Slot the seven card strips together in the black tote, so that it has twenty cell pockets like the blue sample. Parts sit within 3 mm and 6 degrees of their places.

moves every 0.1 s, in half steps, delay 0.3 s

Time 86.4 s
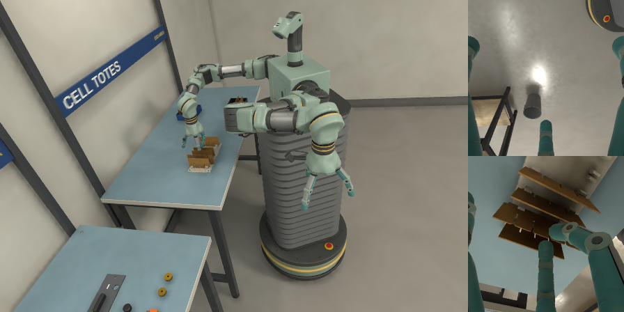C537 R422708558501600501596499473060t500413645i512506646m488507646e439639628 L539659413500600500476500597142t500582647i571459647m429459647e486613456

R502502501499500502500
R501498502
hold
R501498502
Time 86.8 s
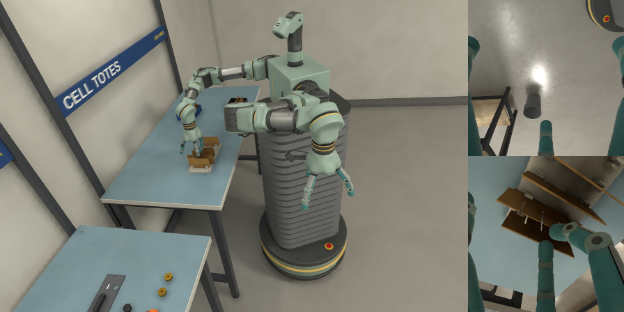C537 R420711554501600500598499478060t500413645i512506646m488507646e438642622 L540658413500600500476500597142t500582647i571459647m429459647e486613456

hold
hold
R502498507
R502498507
hold
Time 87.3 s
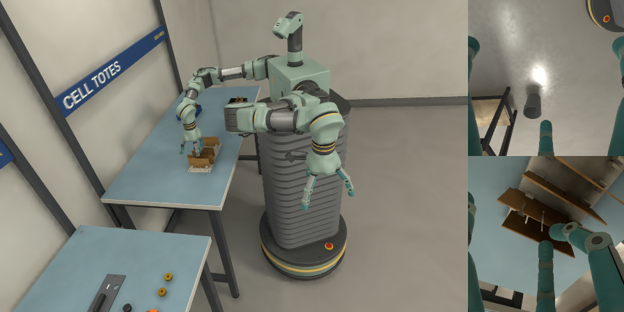C537 R420711554500600501598500478060t500413645i512506646m488507646e438642621 L540659413500600500476500597142t500582647i571459647m429459647e486613456

hold
hold
R504508509
R505518514500498500500
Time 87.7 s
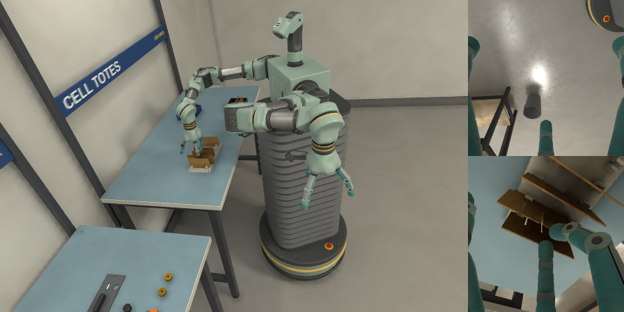C537 R420711554500600501598500478060t500413645i512506646m488507646e438642622 L540658413500600500476500597142t500582647i571459647m429459647e486613456

R505526514
R506526510
R505518505
hold
hold
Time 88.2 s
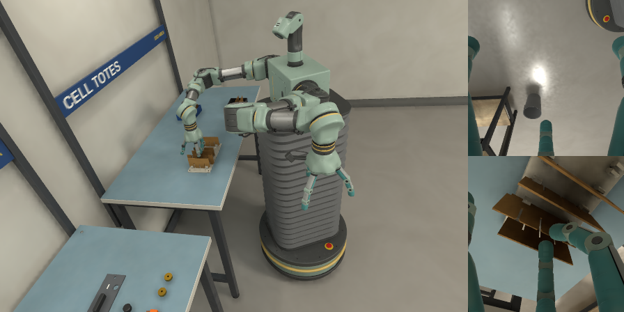C537 R421715556501600501598500479060t500413645i512506646m488507646e438644623 L540658413500600500476500597142t500582647i571459647m429459647e486613456

R501498502
hold
hold
Ri492496496m508496496
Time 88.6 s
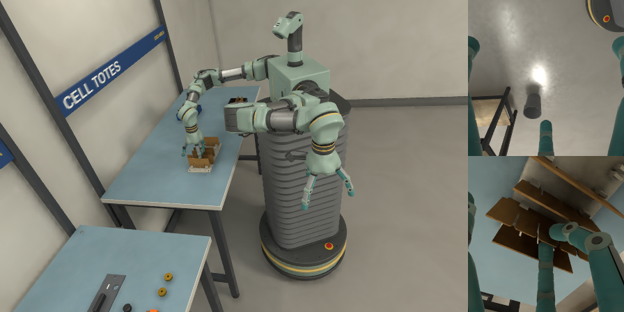C537 R421717556500600501598500479060t500413645i512506646m488507646e438645623 L540658413500600500476500597142t500582647i571459647m429459647e486613456

hold
Ri492496497m508496497
Ri493496497m507496497
Ri492497496m508497497
Ri490497495m509497495
Ri489499494m511498494
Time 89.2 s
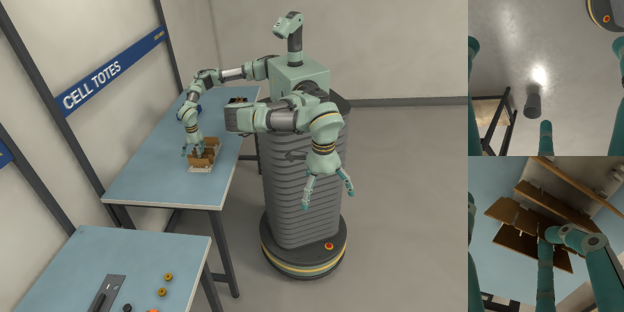C537 R421717556500600501598500479052t500413645i507503644m493503644e438645623 L540658413500600500476500597142t500582647i571459647m429459647e486613456

Ri488500494m512500494
Ri487501494m513501494
hold
hold
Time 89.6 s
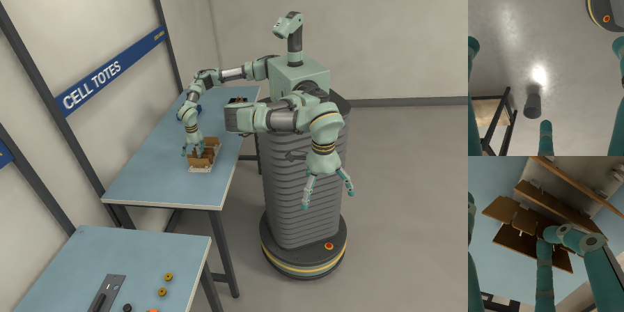C537 R421717556500600501598500479051t500413645i506501644m493502644e438645623 L540658413500600500476500597142t500582647i571459647m429459647e486613456

R501474502
R503446505
R501408504
R504388509500502500500
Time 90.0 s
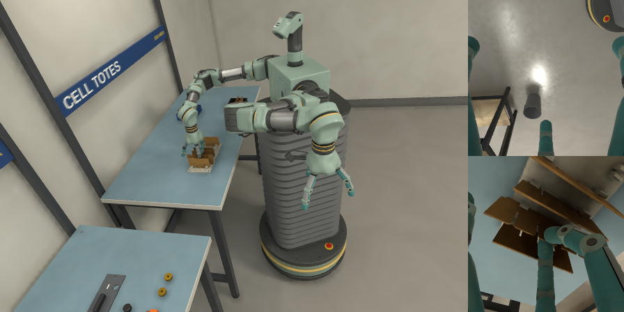C537 R421716556501600501598500479051t500413645i506503644m494503644e438645623 L539658413500600500476500597142t500582647i571459647m429459647e486613456

R514398539500512500500
R527424578500524500500
R535456611500534500500
R536480628500540500500
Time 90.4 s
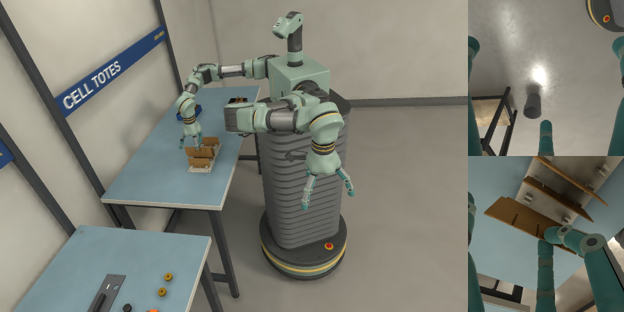C537 R421702557500600501598500478051t500413645i506503644m494503644e438637624 L539658413500600500476500597142t500582647i571459647m429459647e486613456

R539492635501544498500
R542496638501544498500
R542496638501544498500
R540496637501544498500
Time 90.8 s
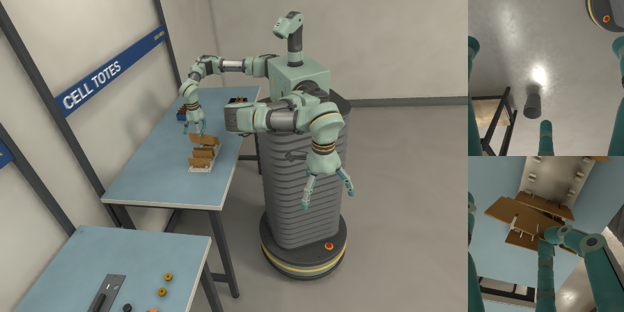C537 R426695574500600500592500460051t500413645i506503644m494503644e441632640 L540658413500600500476500597142t500582647i571459647m429459647e486613456

R538498636500544500500
R539500639500542500500
R541500641501542498500
R541498641501542498500
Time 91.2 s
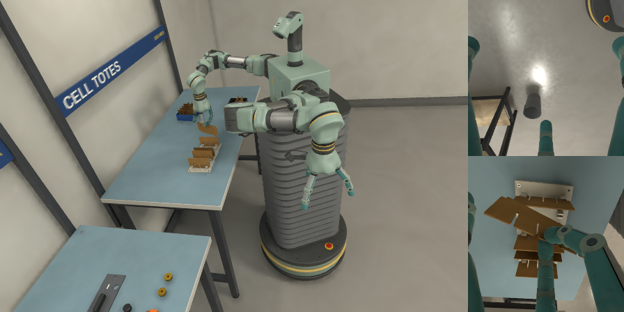C537 R432695597501600500578500438051t500413645i506503644m494503644e451634662 L540658413500600500476500597142t500582647i571459647m429459647e486613455

R541496639501544498500
R542496638500544500500
R544494638500544500500
R544494638502544501500
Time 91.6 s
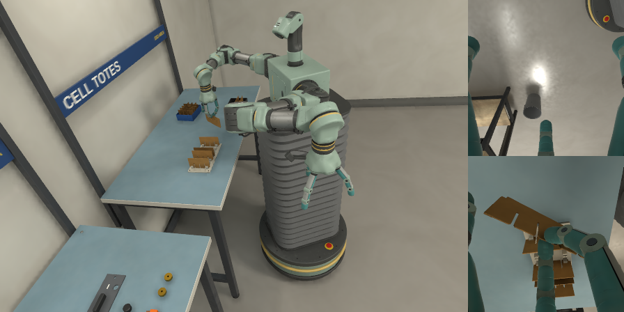C537 R439695620501600500561499421051t500413645i506503644m494503644e467635682 L539658413500600500476500597142t500582647i571459647m429459647e486613456

R544496638502544499500
R544498638502542499500
R544502638501542498500
R542502638500544500500e614514531
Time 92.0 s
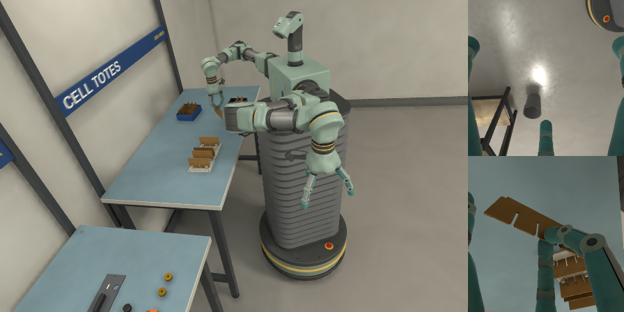C537 R445695644501600499538499408051t500413645i506503644m494503644e488637697 L540658414500600500476500597142t500582647i571459647m429459647e486613456

R542502638500544500500
R542502638502544501500
R540500635502542499500e586512511 Le498500501
R541500633502542499500
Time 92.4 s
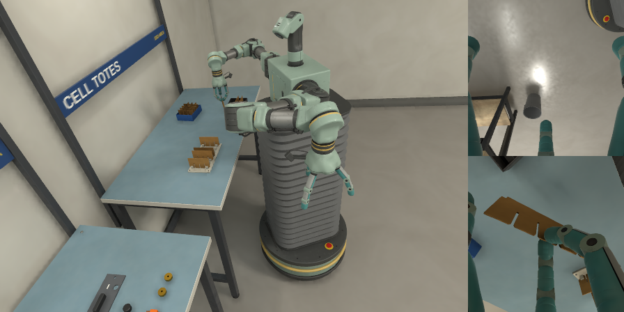C537 R452695667501600499514499401051t500413645i506503644m494503644e509639705 L539658414500600500476500597142t500582647i571459647m429459647e486613456

R539504624500540500500
R536512611500536500500
R527520578502526501500
R518526542
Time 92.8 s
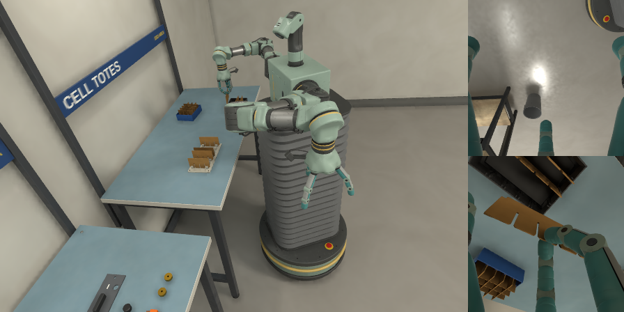C537 R458696689501600499489499401051t500413645i506503644m494503644e525641707 L539658414500600500476500597142t500582647i571459647m429459647e486613456

R508520515
hold
hold
hold
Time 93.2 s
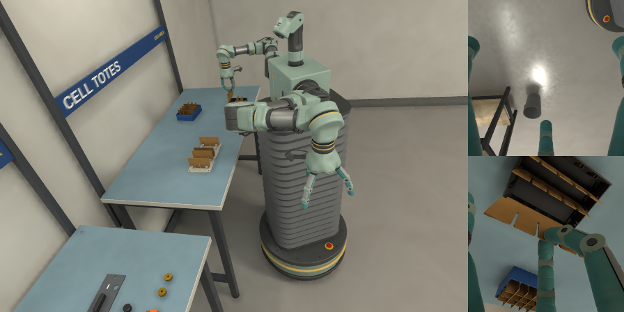C537 R462699702501600499476499403051t500413645i506503644m494503644e532641707 L540658414500600500476500597142t500582647i571459647m429459647e486613456

hold
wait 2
R503496495
hold
hold
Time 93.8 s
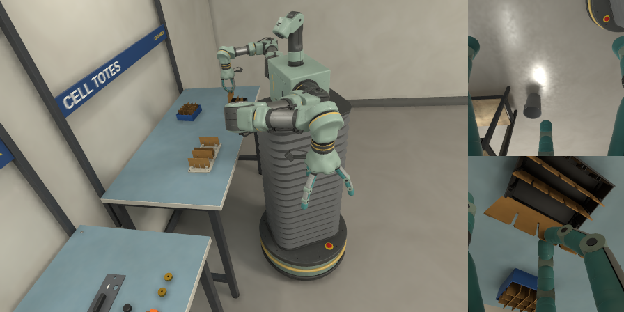C537 R463700702501600499475500403051t500413645i506503644m494503644e533642707 L539658414500600500476500597142t500582647i571459647m429459647e486613456

hold
hold
R502516501500502500500
R503534503500504500500e498514499
R503544503
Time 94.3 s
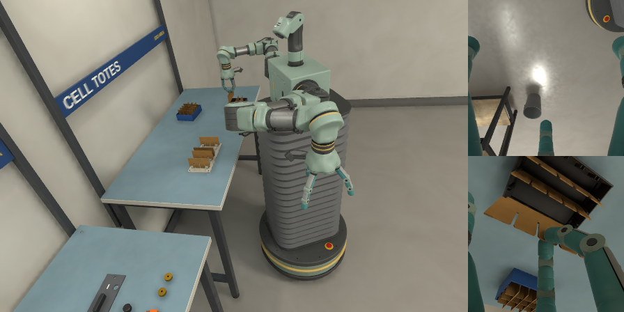C537 R463700702501600499476500403051t500413645i506503644m494503644e533642707 L539658414500600500476500597142t500582647i571459647m429459647e486613456

R504540501
R504524501
hold
hold
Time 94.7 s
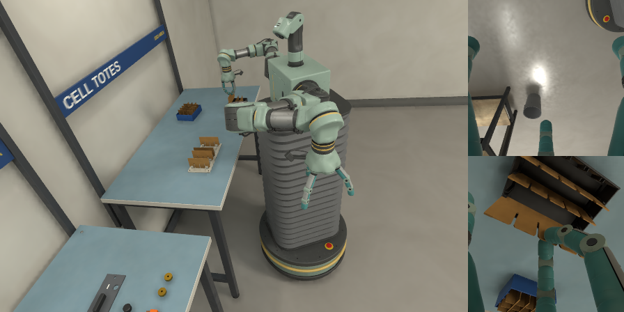C537 R463706702501600499474500403051t500413645i506503644m494503644e533643707 L539658414500600500476500597142t500582647i571459647m429459647e486613456

R502498499
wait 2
R501504498
R501512496
R502524499
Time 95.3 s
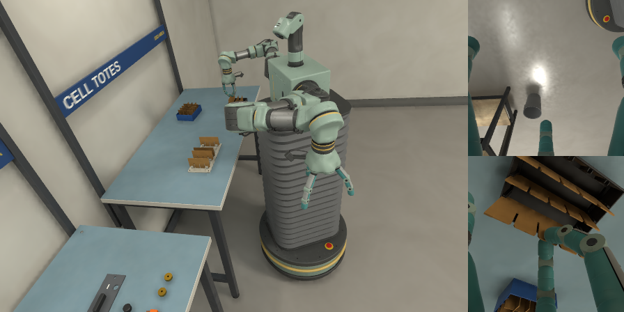C537 R463708702501600499474500403051t500413645i506503644m494503644e533644707 L539658414500600500476500597142t500582647i571459647m429459647e486613456

R502532501
R502538501
R502538499
R502526499
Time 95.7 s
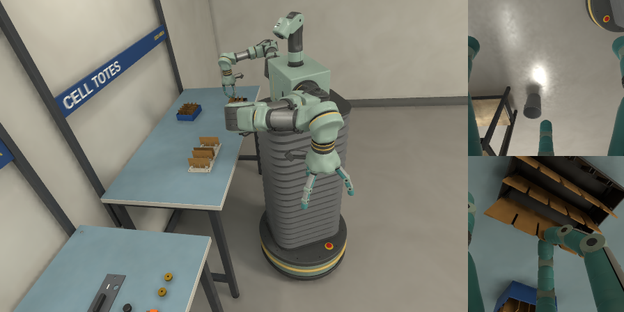C537 R463711702501600499474500403051t500413645i506503644m494503644e533644707 L539658414500600500476500597142t500582647i571459647m429459647e486613456

hold
hold
hold
hold
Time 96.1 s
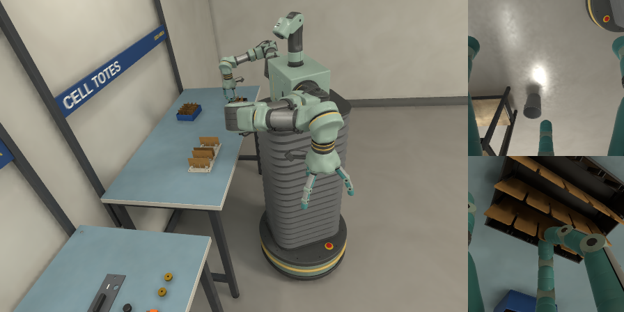C537 R463717702501600499474500403051t500413645i506503644m494504645e532645707 L539658414500600500476500597142t500582647i571459647m429459647e486613456

Ri504503500m496503500
hold
Ri504503500m496503500
Ri505503500m495502500
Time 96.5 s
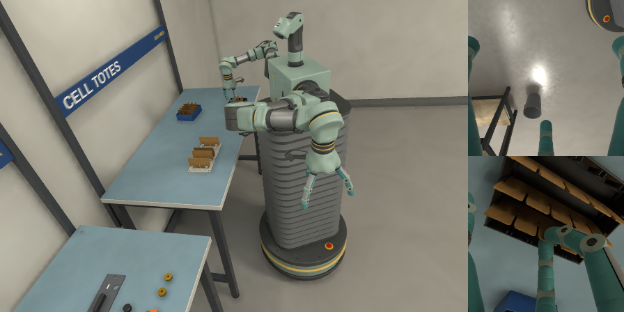C537 R463717702501600499474500403052t500413645i507504645m493504645e532645707 L539658414500600500476500597142t500582647i571459647m429459647e486613456

Ri504502502m497501501
Ri502501502
Ri500500502m500500502
hold
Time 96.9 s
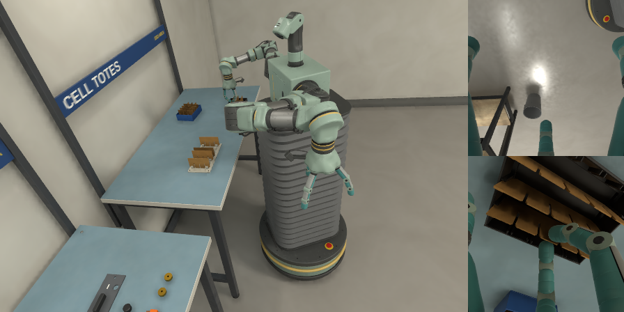C537 R463717702501600499474500403059t500413645i511507644m489507644e532645707 L539658414500600500476500597142t500582647i571459647m429459647e486613456

hold
hold
hold
R504472499e504502499
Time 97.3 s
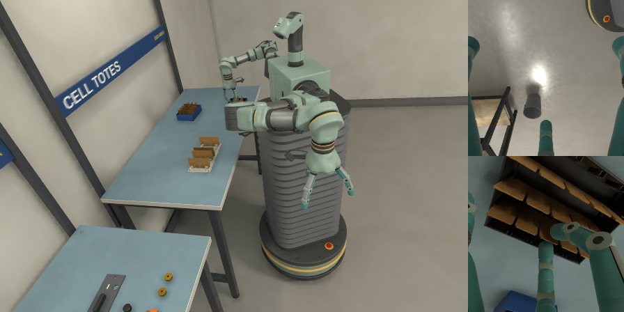C537 R463717702501600499474500403061t500413645i512507647m488507646e532645707 L539658414500600500476500597142t500582647i571459647m429459647e486613456

R503448495500498500500
R493434465499486502500
R483442433500472500500
R474460404500458500500
R470478388500452500500
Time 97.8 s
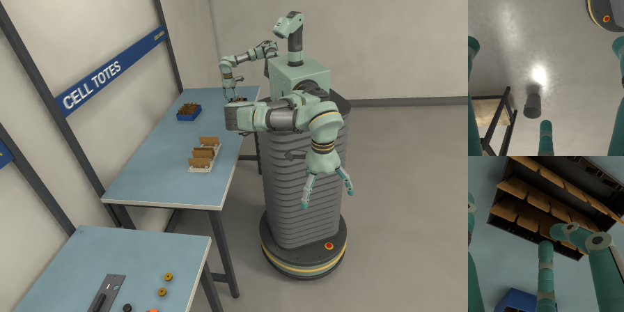C537 R463714702501600499474499403060t500413645i512507647m488507646e532645707 L539658414500600500476500597142t500582647i571459647m429459647e486613456

R469490382500450500500e430494498
R472494381500448500500
R474496381500448500500
R473494383500448500500
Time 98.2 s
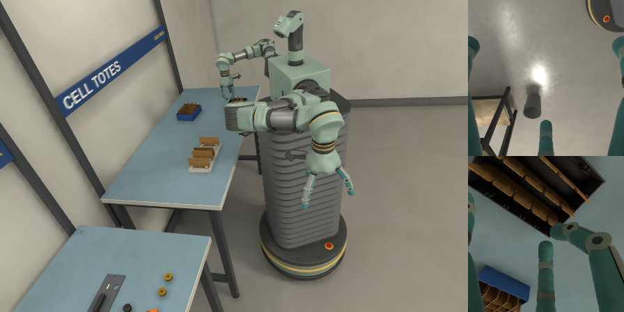C537 R459707689501600500493500400060t500413645i512507647m488507646e527643707 L539658414500600500476500597142t500582647i571459647m429459647e486613456

R469496382498450501500
R467496383498450501500
R467500383498450499500
R468502382500448500500e383484456
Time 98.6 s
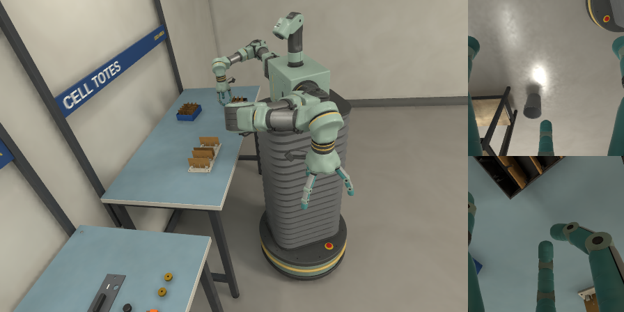C537 R453706667501600501527500404060t500413645i512507647m488507646e509641705 L539658414500600500476500597142t500582647i571459647m429459647e486613456

R468500382500448500500
R466498381500448500500e382478439 Le498500499
R469498382498450499500
R471498383498450501500
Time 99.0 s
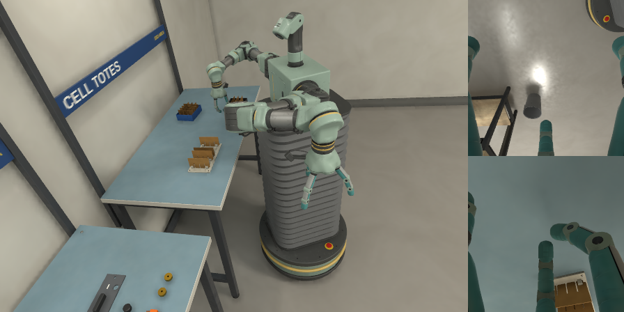C537 R448707650501600500550500414060t500413645i512507647m488507646e496640700 L539658414500600500476500597142t500582647i571459647m429459647e486613456

R473498383498450501500
R473498385499448502500
R471498385500450500500e403486406
R468498386500450500500
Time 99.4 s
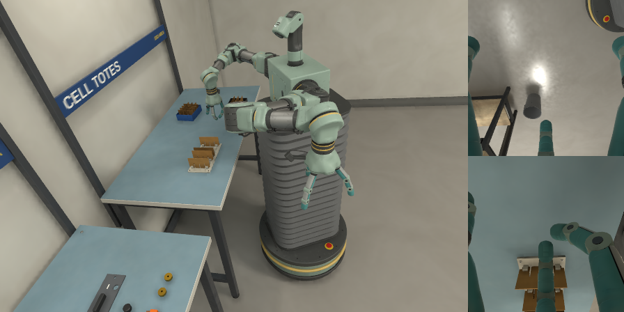C537 R442707630501600500574500432060t500413645i512507647m488507646e476637690 L539658413500600500476500597142t500582647i571459647m429459647e486613456

R469502390500452500500
R473506402499456502500
R480518426498468501500
R490528454498480501500
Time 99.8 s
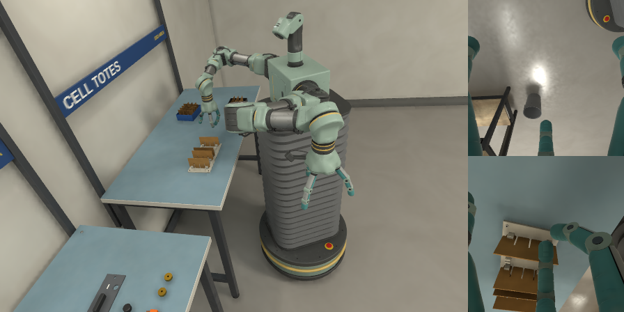C537 R437707610501600501590499457060t500413645i512507647m488507646e460635675 L539659413500600500476500597142t500582647i571459647m429459647e486613456

R495524480
R500512494
hold
R502498501500500500500
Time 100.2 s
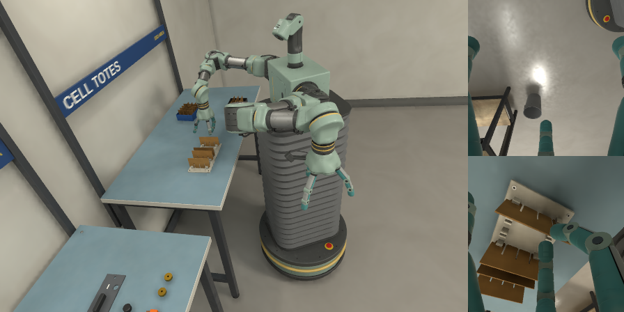C537 R433710596501600501597500476060t500413645i512507647m488507646e451635663 L539658413500600500476500597142t500582647i571459647m429459647e487613456

hold
hold
R498508499500498500500
R497518497500496500500
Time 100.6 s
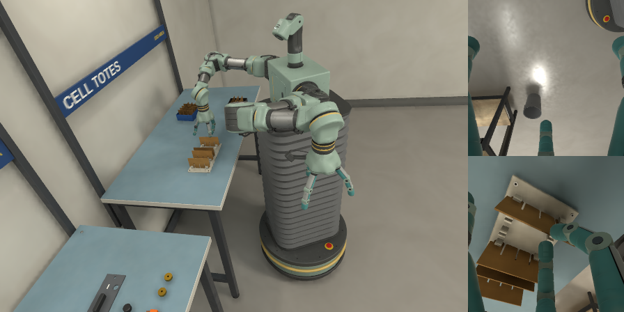C537 R433712595500600500597500478060t500413645i512507647m488507646e450636662 L540658413500600500476500597142t500582647i571459647m429459647e487613456

R497526497
R499524496
R501516498
hold
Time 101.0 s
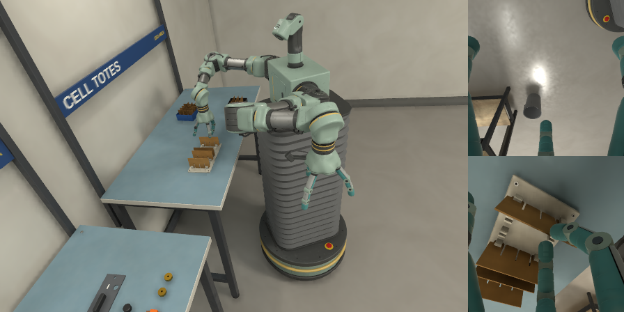C537 R432713595500600500598500479060t500413645i512507647m488507646e450637661 L540658413500600500476500597142t500582647i571459647m429459647e487613456

hold
hold
hold
hold
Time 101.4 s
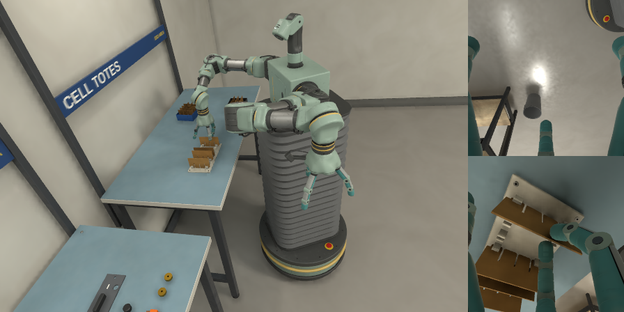C537 R432716594501600500598499479060t500413645i512507647m488507646e449639660 L539658413500600500476500597142t500582647i571459647m429459647e487613456

R501498502
hold
R501498504
R501498502
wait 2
Ri492495496m508495496
hold
Ri492495496m508496496
Ri493496497m508496497
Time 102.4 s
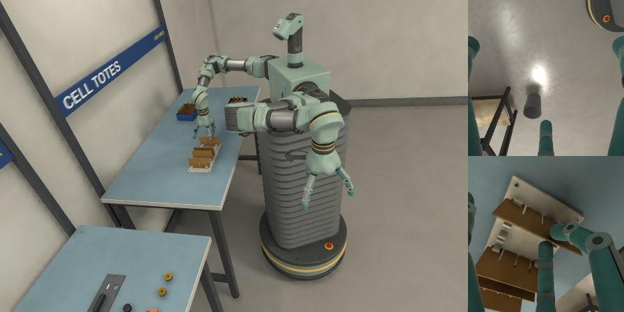C537 R432716595500600500598500479060t500413645i512507647m488507646e450639660 L539658413500600500476500597142t500582647i571459647m429459647e487613456

Ri492497496m509498496
Ri490498496m510499496
Ri489499494m512500494
Ri488501494m512501494
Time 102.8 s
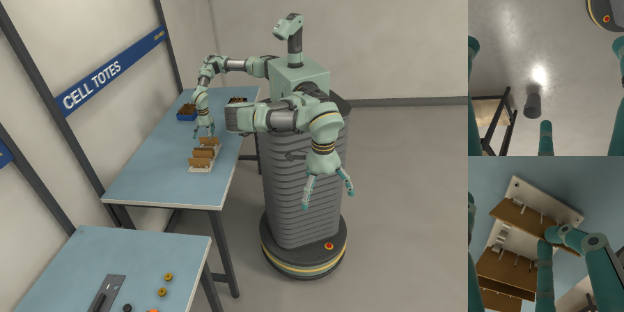C537 R432716595501600500598500479052t500413645i507503644m493502644e450639660 L539658413500600500476500597142t500582647i571459647m429459647e487613456

Ri487501494m513501494
hold
hold
R501472502
R501444504
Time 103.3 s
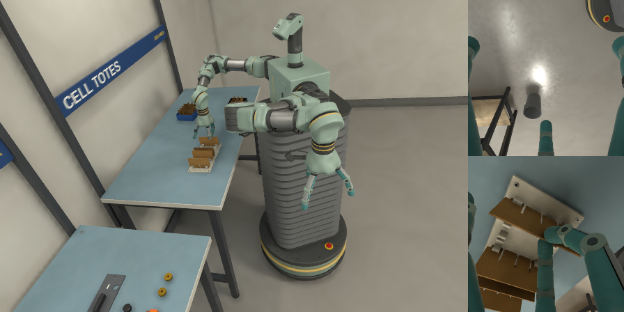C537 R432716595501600500598500479051t500413645i507503644m494503644e450639660 L539658413500600500476500597142t500582647i571459647m429459647e487613456

R501404504
R506382510
R517394544
R531426585
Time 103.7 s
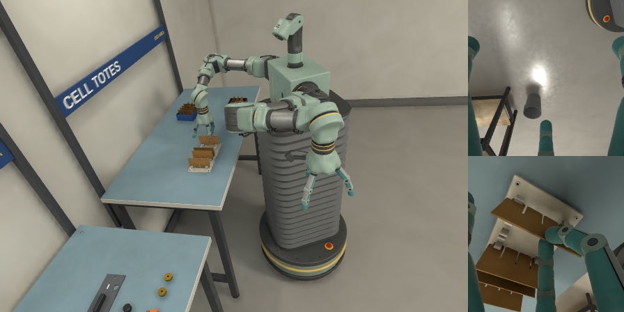C537 R431713595500600500598500480052t500413645i507504645m494504644e450637661 L539658413500600500476500597142t500582647i571459647m429459647e487613456

R545462620
R551484636500502500500
R554496639
R552502638
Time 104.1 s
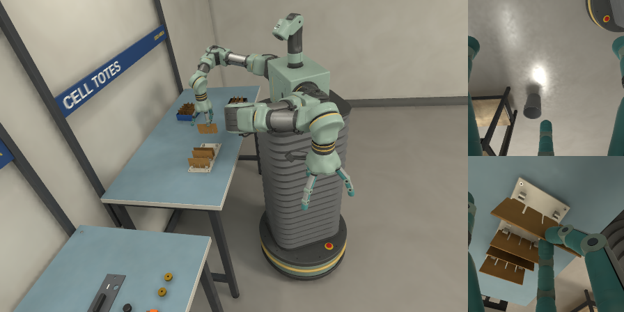C537 R433696600500600500598500479052t500413645i507504645m494504645e455628667 L539659413500600500476500597142t500582647i571459647m429459647e487613456

R553500636
R554498637502502499500
R556498639
R554500639
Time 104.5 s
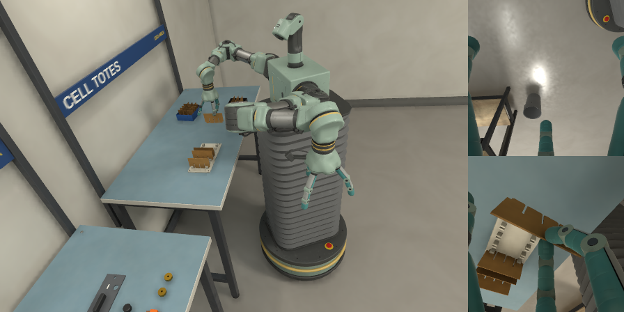C537 R442695623500600500598500479052t500413645i507504645m494504644e473631687 L540658414500600500476500597142t500582647i571459647m429459647e487613456

R554500639
R554496639
R554496639502502501500e626556525
R552496640
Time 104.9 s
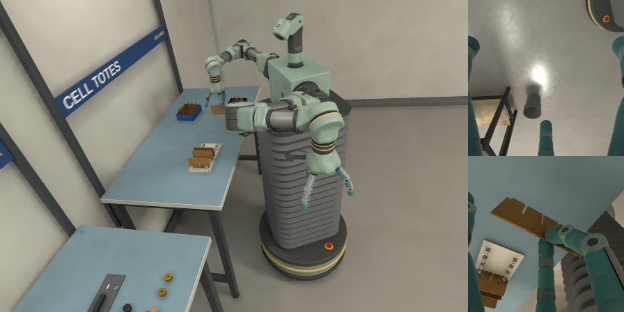C537 R450695646500600500598500478052t500413645i507504645m494504644e496638700 L539658413500600500476500597142t500582647i571459647m429459647e487613456

R552498638
R554500639502502499500
R554500637e591510500
R555500635
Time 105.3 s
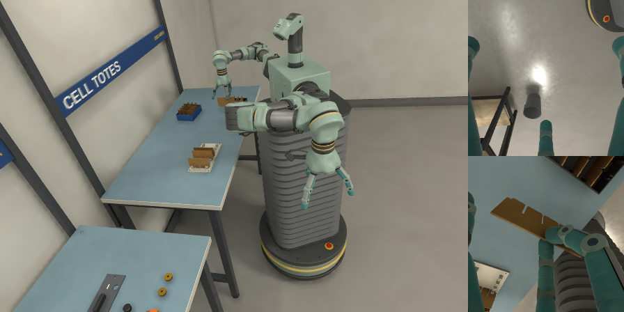C537 R459695670500600500597500477052t500413645i507504645m494504644e518647706 L540658414500600500476500597142t500582647i571459647m429459647e486613456

R553502628
R548508614e555498494
R534518582
R521526547
